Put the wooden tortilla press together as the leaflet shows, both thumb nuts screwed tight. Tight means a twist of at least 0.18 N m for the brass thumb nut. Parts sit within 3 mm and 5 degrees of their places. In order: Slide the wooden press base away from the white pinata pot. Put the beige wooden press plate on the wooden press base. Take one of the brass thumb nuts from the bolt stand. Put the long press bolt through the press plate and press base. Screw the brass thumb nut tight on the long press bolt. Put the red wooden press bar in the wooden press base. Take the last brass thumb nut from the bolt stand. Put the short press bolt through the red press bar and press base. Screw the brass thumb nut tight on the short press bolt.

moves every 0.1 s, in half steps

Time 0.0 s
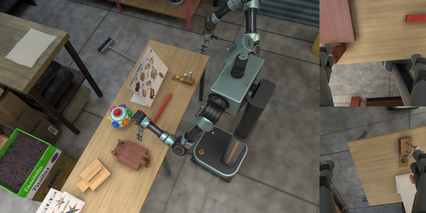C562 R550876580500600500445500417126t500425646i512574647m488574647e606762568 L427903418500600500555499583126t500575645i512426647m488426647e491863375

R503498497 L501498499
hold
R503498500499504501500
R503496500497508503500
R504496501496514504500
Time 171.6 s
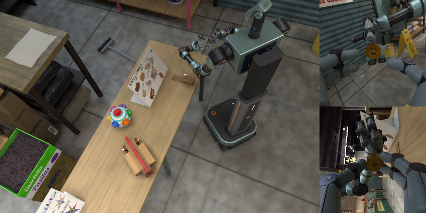C562 R562915629410500457498600504020t500482644i512519646m488519646e649897584 L554916625591500542540534415041t500530629i512472631m488472630e537896532

L466498481
hold
hold
hold
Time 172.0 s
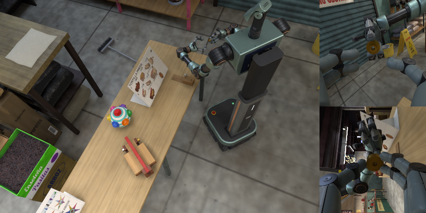C562 R562915629410500457498600504020t500482644i512519646m488519646e649897584 L550916624591500542540534415041t500530629i512472631m488472630e534896531

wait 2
Lm500500501
Lt500505506i500494506m500495506
Lt500517514i500480514m500481514
Lt500533517i500464516m500465516
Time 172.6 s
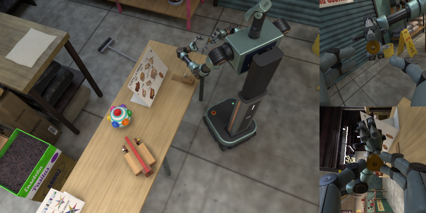C562 R562915629410500457498600504020t500482644i512519646m488519646e649897584 L550916624591500542540534415053t500535636i512465637m488465637e534896531

Lt500535511i500462510m500462510
Lt500525504
Lt500515498i500488499m500488499
hold
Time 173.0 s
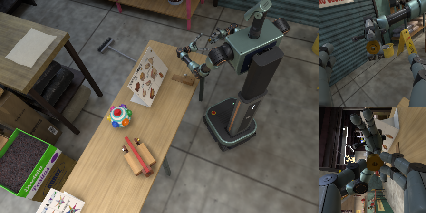C562 R562915629410500457498600504020t500482644i512519646m488519646e649897584 L550916624591500542540534415126t500572646i512427647m488427647e534896531

hold
L481500468488496516500t500497500i500503500m500504500
L461502437475490531500t500489500i500509500m500509500
L446502412467486543500t500488500i500511500m500512500
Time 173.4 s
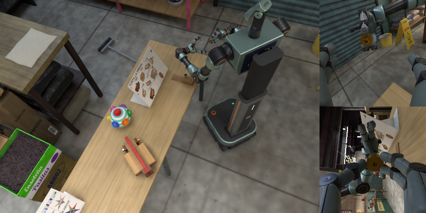C562 R562916629410500457498600504020t500482644i512519646m488519646e649897584 L546917618589514544539530413122t500570646i512431647m488431647e532898522

L442502402463486547500t500490499i500510499m500511499
L439504396458484552500t500493500i500510500m500511500
L438504395457484553500t500494500i500511500m500511500
L438504395456484554500t500495500i500512500m500512500
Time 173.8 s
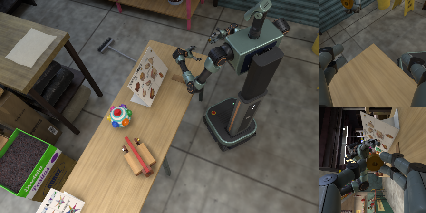C562 R562915628410500457498600504020t500482644i512519646m488519646e649897584 L533920597570557543540519410097t500558646i512444647m488445647e521893497

L438506398456484552500t500494500i500511500m500512500
L438506398456484552500t500493500i500511500m500512500
L436506393456484554500t500492500i500512500m500512500
L438508395456484554500t500492500i500511500m500512500
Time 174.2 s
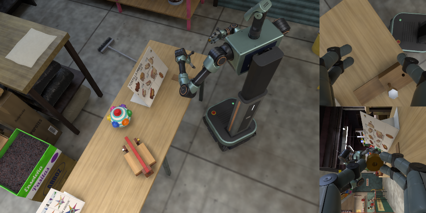C562 R562915629410500457498600504020t500482644i512519646m488519646e649897584 L516923572532592523547506412072t500549646i512460647m488461647e507879481

L441510400458484552500t500491500i500512500m500511500
L448508413462486544500t500491500i500505500m500505500
L462506435471490533500t500491500i500505500m500504500
L478502462482494519500t500489500i500504500
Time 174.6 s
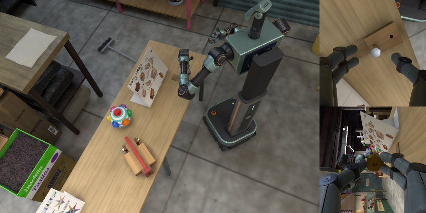C562 R562915629410500457498600504020t500482644i512519646m488519646e649897584 L505925555502600501554500416054t500539646i512467647m488469647e504874475

L494500483492496509500t500499499i500503499m500503499
Lt500496499i500507499m500506499
Lt500499500i500501500m500501500
Lt500495500i500502500m500501500
Lt500498500i500498500m500498500
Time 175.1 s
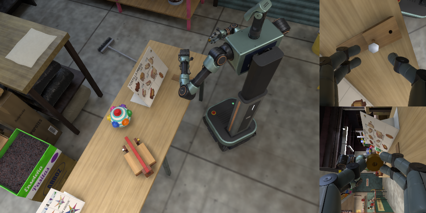C562 R562915629410500457498600504020t500482644i512519646m488519646e649897584 L505925554500600499555499417045t500534645i512472646m488473646e505875475

L503498500i500500499m500499500
Lt500498500i500499500m500498500
hold
hold
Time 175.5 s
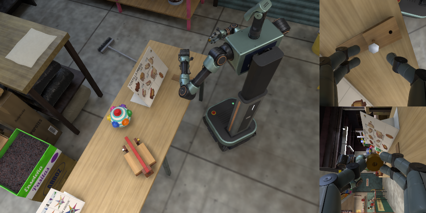C562 R562915629410500457498600504020t500482644i512519646m488519646e649897584 L505925555500600499555499417043t500531645i512471646m488471646e505875476

L506518497
L507538496501498501500
L507546496
L503536497
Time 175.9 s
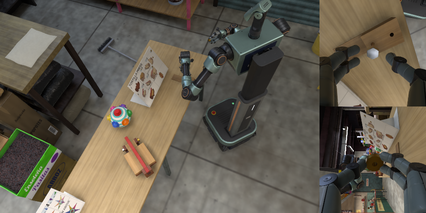C562 R562915629410500457498600504020t500482644i512519646m488519646e649897584 L505931554500600500556500417043t500531645i512471646m488470646e512880475

L503522497500500500500
hold
hold
Lt500496500i500504500m500504500
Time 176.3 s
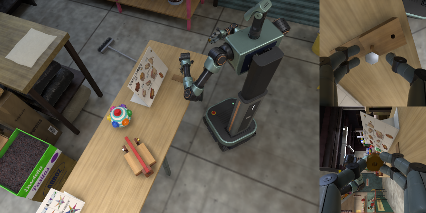C562 R562915629410500457498600504020t500482644i512519646m488519646e649897584 L505935554500600500556499417043t500531645i512471646m488470646e514882475

Lt500488500i500512500m500511500
Lm500511500
Lt500488500i500512500m500511500
Lt500495500i500503500m500504500
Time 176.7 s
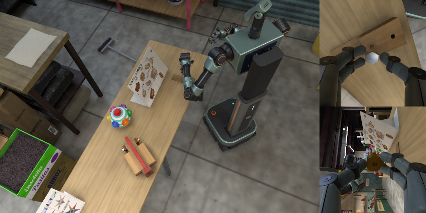C562 R562915629410500457498600504020t500482644i512519646m488519646e649897584 L505935554500600500556499417023t500520645i512481646m488480646e514882475

Lt500493498i500505499m500505499
Lt500484493i500512495m500512496
Lt500476487i500520491m500519492
Lt500476487i500520491m500519491
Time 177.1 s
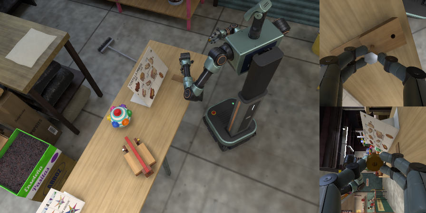C562 R562915629410500457498600504020t500482644i512519646m488519646e649897584 L505935554500600500556500417015t500515644i512484646m488483646e514882475

Lt500476487i500521491m500520491
Lt500476488
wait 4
L500496500
hold
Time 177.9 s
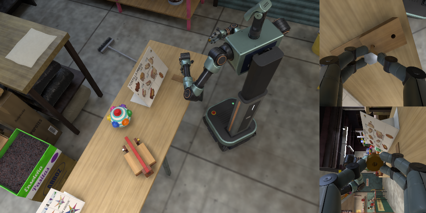C562 R562915629410500457498600504020t500482644i512519646m488519646e649897584 L505935554500600500556500417014t500515644i512485646m488484646e514882475

hold
hold
R525496480523500511500 L503484500
R548492463547502521500 L503468500
R564492448563502527500t500517493i500484494m500486495 L504452499
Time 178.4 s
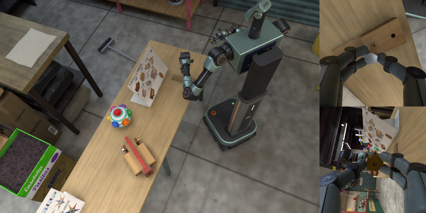C562 R565915626410500457493599515020t500482644i512519646m488519646e653899579 L505933554500600500556500417014t500515644i512485646m488484646e512881475

R570492445568502530500 L504444496
R571492444571502533500t500519492i500482493m500484494 L503440497
R570492445571502533500t500522490i500480492m500482493 L503444500501500496500
R570492445571500533500t500523489i500479491m500481492 L516462507510502484500
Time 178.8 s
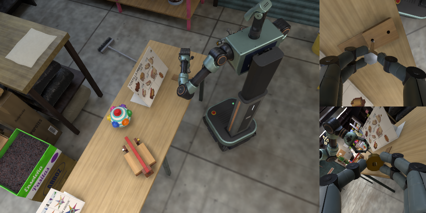C562 R581914613408502460473571565019t500482644i512519646m488518646e668902565 L506921554501600500556500417014t500515644i512485646m488484646e500870475

R570492445570500531500 L531482514517504469500
R571492444571500533500 L543490519522506457500
R567494445567502532500 L548490522525506452500
R554494455556502526500 L553490526529506447500
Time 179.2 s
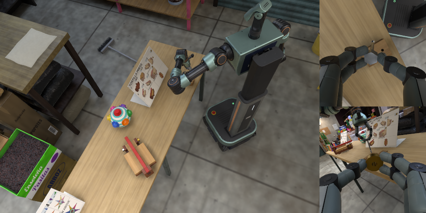C562 R595912602407501462463523590019t500482644i512519646m488518645e684900554 L514917558528595513552496415014t500515644i512485646m488484646e486842474

R541496470541500521500 L553492532532504444500
R525496483524498512500 L553492535533504443500
L556494532534506441500
R501498496501500501500 L561494529533508440500
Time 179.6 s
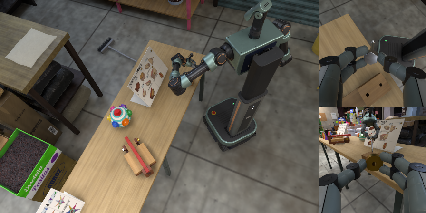C562 R601912598407500462462501593019t500482644i512519646m488518645e691898551 L526915565563571530547496412014t500515644i512485646m488484646e491851471

L564494532534508439500
L564494534534508439500
L566496536533508437500
L564494534532506442500
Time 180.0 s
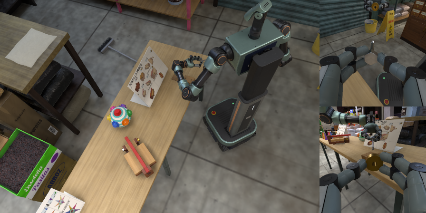C562 R600912598407500462462501593019t500482644i512519646m488518645e691898550 L540913572588527538540498408014t500515644i512485646m488484646e514882476

L554492527526506453500
L536494515517504469500
L516498504507502487500
hold
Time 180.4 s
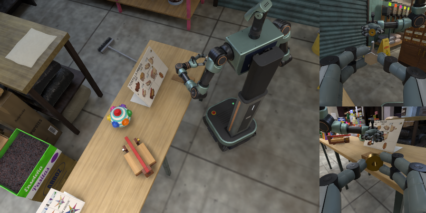C562 R601912598407500462462501593019t500482644i512519646m488518645e691898551 L548911576593499537537501407014t500515644i512485646m488484646e526893484

hold
hold
Lt500477489m500521491
hold
hold
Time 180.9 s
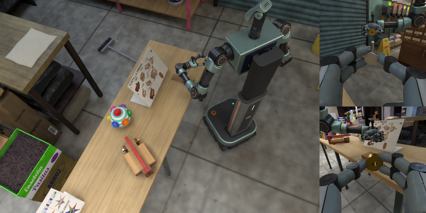C562 R601912598407500462462501593019t500482644i512519646m488518645e691898551 L548911576593500537537501407014t500515644i512485646m488484646e526893484

L500500497
hold
hold
hold
B499501500
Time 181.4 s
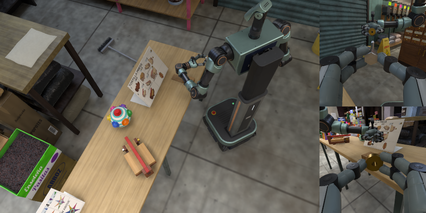C562 R601912598407500462462501593019t500482644i512519646m488518645e691898551 L547912576593500537537501407014t500515644i512485646m488484646e526893484

Rm500483493 B497504500
L501498499 B493509501
B490514502
L497498494501500499500 B486519503
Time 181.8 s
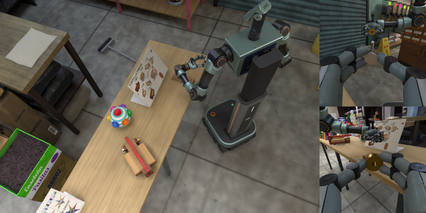C562 R598912593408500462462501592019t500482644i512519646m488518645e689898547 L545912572593500538538501407014t500515644i512485646m488484646e524893480

L497498494 B482523503
B478528503
B476532504
B473535505
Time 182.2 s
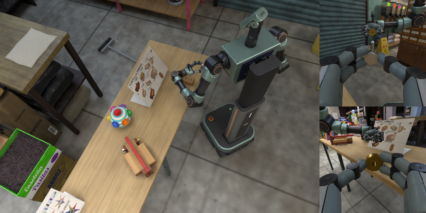C562 R590912579408500461461501592019t500482644i512519646m488518645e682898535 L537912557592500539539501408014t500515644i512485646m488484646e518893467

B469540506
B466543506
B464547506
B462550506
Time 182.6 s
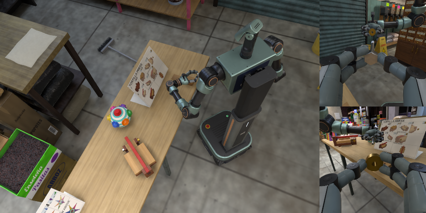C562 R578912558409500459459501591019t500482644i512519646m488518645e671898516 L526912535592500540540501408014t500515644i512485646m488484646e509893445

B461551506
B458554507
B457556507
B455559508
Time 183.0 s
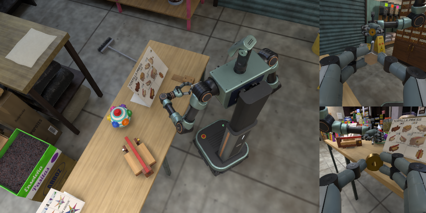C562 R566912535409500458458501591019t500482644i512519646m488518645e658898492 L514912511591500542542501409014t500515644i512485646m488484646e497893417

B455558508
B454559508
B453561508
B453561508
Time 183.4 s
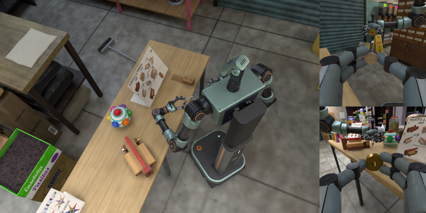C562 R551912505410500456456501590019t500482644i512519646m488518645e644898464 L499912480590500544544501410014t500515644i512485646m488484646e485893386

B454559508
B455558507
B454559507
B456557507
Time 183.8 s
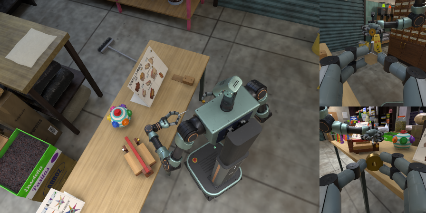C562 R535912472411500454454501589019t500482644i512519646m488518645e631898437 L484912445589500546546501411014t500515644i512485646m488484646e474893355

B458555508
B460552507
B461550507
B463547506
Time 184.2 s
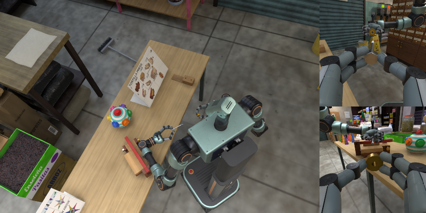C562 R523912445412500452452501588019t500482644i512519646m488518645e620898412 L473912418588499548548501412014t500515644i512485646m488484646e464893327

B466544506
B469541505
B471538505
B475533504
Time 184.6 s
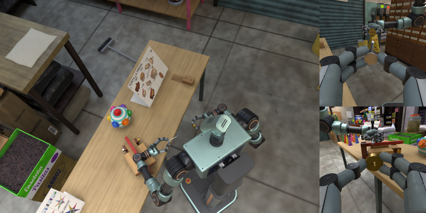C562 R515912425413500450450501587019t500482644i512519646m488518645e612898392 L465912396587499549549501413014t500515644i512485646m488484646e457893305

B478528504
B481524503
B485519502
B489515502
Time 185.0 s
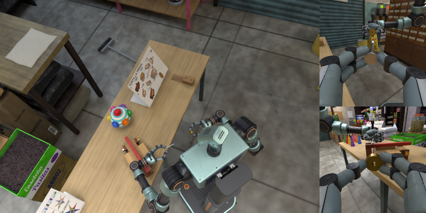C562 R510912413414500450450501586019t500482644i512519646m488518645e607898380 L461912384587499550550501413014t500515644i512485646m488484646e453893292

B492510502
B495506501
B499505500
B501511501
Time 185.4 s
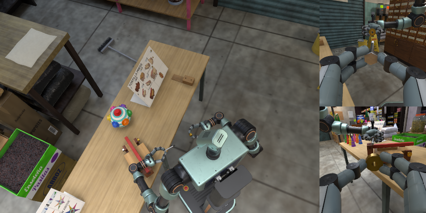C562 R509912410414500449449501586019t500482644i512519646m488518645e605898377 L459912381586499550550501414014t500515644i512485646m488484646e452893288

L501498501 B501522502
B500534503
B500546504
B500555505
